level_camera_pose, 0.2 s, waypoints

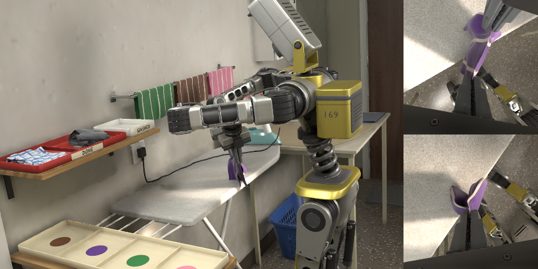R 71 520 1771, 22 96 -17, 95 -18 25, 3. L 88 521 1678, 10 96 28, 94 -18 28, 3. Base. Camera 1513, -2 24 97, 99 10 0
R518630693522596483595482525003 L522630670510596528594482528003 B500500500

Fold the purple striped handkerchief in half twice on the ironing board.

R509634691524596484595480525006 L514634667512595528594480528000 B499500500
